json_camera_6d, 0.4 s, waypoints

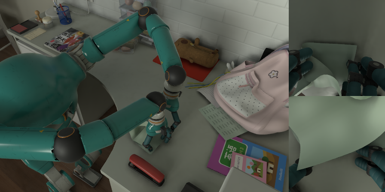R 53 189 936, 7 72 69, 78 -47 41, 56, tips 0 -37 145, 12 36 146, -12 36 147. L 78 110 966, -14 78 61, 74 49 -46, 74, tips 0 46 146, 12 -45 147, -12 -45 147. Camera 829, -1 -69 -73
{"right": {"position": [0.053, 0.189, 0.936], "rotation": [-0.619, -0.511, 0.596, 0.783, -0.467, 0.412], "gripper": 0.056, "thumb": [0.000, -0.037, 0.145], "index": [0.012, 0.036, 0.146], "middle": [-0.012, 0.036, 0.147]}, "left": {"position": [0.078, 0.110, 0.966], "rotation": [0.655, -0.395, 0.644, 0.743, 0.490, -0.456], "gripper": 0.074, "thumb": [0.000, 0.046, 0.146], "index": [0.012, -0.045, 0.147], "middle": [-0.012, -0.045, 0.147]}}

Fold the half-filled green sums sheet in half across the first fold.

{"right": {"position": [0.053, 0.193, 0.942], "rotation": [-0.619, -0.514, 0.594, 0.782, -0.471, 0.407], "gripper": 0.055, "thumb": [0.000, -0.036, 0.146], "index": [0.012, 0.036, 0.146], "middle": [-0.012, 0.036, 0.147]}, "left": {"position": [0.091, 0.077, 0.985], "rotation": [0.655, -0.395, 0.644, 0.743, 0.489, -0.456], "gripper": 0.061, "thumb": [0.000, 0.039, 0.146], "index": [0.012, -0.037, 0.147], "middle": [-0.012, -0.037, 0.146]}}
